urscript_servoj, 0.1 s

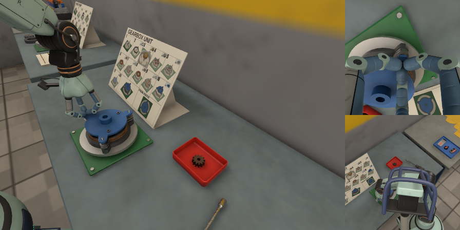R joints -46 3 125 -11 46 4, 237 255 86, 0 0 -100, 66 75 0, 4, tips 0 -10 133, 9 5 133, -9 4 133. Torso joints 198. Base. Camera 350 -281 465, 28 73 -62, 94 -33 3
servoj([-0.8095, 0.0462, 2.1762, -0.1856, 0.8016, 0.0759])
rq_move(247)
set_thumb([0.000, -0.010, 0.133])
set_index([0.009, 0.005, 0.133])
set_middle([-0.009, 0.004, 0.133])
set_torso([0.198])
set_base([0.000, 0.000, 0.0000])

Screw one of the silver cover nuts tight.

servoj([-0.8143, 0.0516, 2.1700, -0.1859, 0.8040, 0.5692])
rq_move(255)
set_thumb([0.000, -0.005, 0.129])
set_index([0.002, 0.002, 0.128])
set_middle([-0.002, 0.001, 0.128])
